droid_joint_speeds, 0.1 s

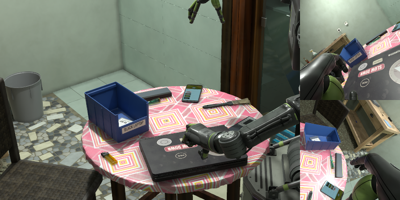R joints 115 8 -78 98 -101 102 -92, 422 63 374, 0 0 -100, 100 0 0, 96, tips 15 -12 123, 21 106 124, 4 106 125, -13 107 122, -28 104 102. L joints 10 82 -27 60 165 -67 -103, 430 534 111, 38 -37 -85, -60 60 -53, 28, tips 16 -17 107, 16 -77 108, 6 -44 74, -10 -40 66, -21 -39 59. Torso joints 231. Camera 300 1889 1024, 17 -86 -48, -98 -17 -5

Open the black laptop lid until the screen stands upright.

[-0.04, 0.02, -0.03, 0.06, -0.03, -0.02, 0.04, 0.00, 0.000, 0.000, 0.000, 0.000, 0.000, 0.000, 0.000, 0.000, 0.000, 0.000, 0.000, 0.000, 0.000, 0.000, 0.000, -0.14, -0.31, 0.48, -0.47, -0.38, -0.49, -0.02, 0.71, 0.000, 0.000, 0.000, 0.000, 0.000, 0.000, 0.000, 0.000, 0.000, 0.000, 0.000, 0.000, 0.000, 0.000, 0.000, 0.026]
